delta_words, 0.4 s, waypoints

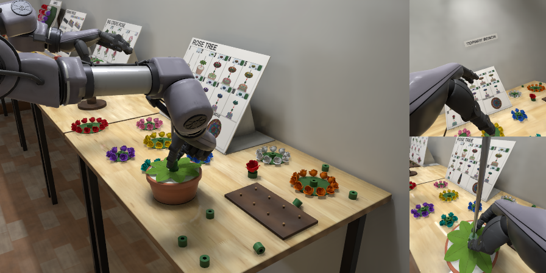R -61 381 768, -41 89 22, 56 5 83, 11, tips 15 22 126, 21 53 125, 5 45 64, -12 42 57, -28 40 52. L -244 210 984, 66 75 -6, -67 56 -48, 96, tips 15 12 123, 26 -105 124, 5 -106 125, -16 -106 122, -40 -102 103. Base. Camera 468, 0 39 92, 100 0 0

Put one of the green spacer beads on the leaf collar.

R right 0 tipaway 0 open 16t500493498i501518500m500499508r500498507l500498506 L right 0t500500500i500500500m500500500 B500500500
